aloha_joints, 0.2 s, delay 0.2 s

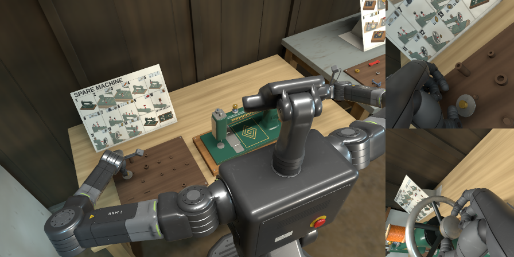R joints 66 80 -92 81 7 55 167, 452 -354 189, -5 100 0, 95 5 -31, 24, tips 16 20 107, 18 74 108, 6 45 70, -10 41 62, -21 40 56. L joints 75 76 -95 104 53 -40 46, 478 400 57, 0 0 -100, -100 0 0, 15, tips 17 -26 106, 17 -69 107, 6 -43 74, -10 -40 66, -21 -39 60. Torso joints 281. Base. Camera -276 295 1036, 64 -18 -75, -36 -93 -8
[1.314, 1.331, -1.651, 1.808, 0.929, -0.698, 0.798, 0.16, 0.017, -0.026, 0.106, 0.017, -0.069, 0.107, 0.006, -0.043, 0.074, -0.010, -0.040, 0.066, -0.021, -0.039, 0.060, 1.149, 1.394, -1.601, 1.421, 0.116, 0.956, 2.917, 0.25, 0.016, 0.020, 0.107, 0.018, 0.074, 0.108, 0.006, 0.045, 0.070, -0.010, 0.041, 0.062, -0.021, 0.040, 0.056, 0.281, 0.000, 0.000, 0.000]

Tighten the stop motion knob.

[1.314, 1.331, -1.651, 1.808, 0.929, -0.697, 0.798, 0.16, 0.017, -0.026, 0.106, 0.017, -0.069, 0.107, 0.006, -0.043, 0.074, -0.010, -0.040, 0.065, -0.021, -0.039, 0.059, 1.149, 1.394, -1.601, 1.421, 0.116, 0.957, 2.918, 0.18, 0.001, 0.026, 0.106, 0.032, 0.067, 0.107, 0.007, 0.045, 0.069, -0.010, 0.041, 0.062, -0.021, 0.040, 0.056, 0.281, 0.000, 0.000, 0.000]
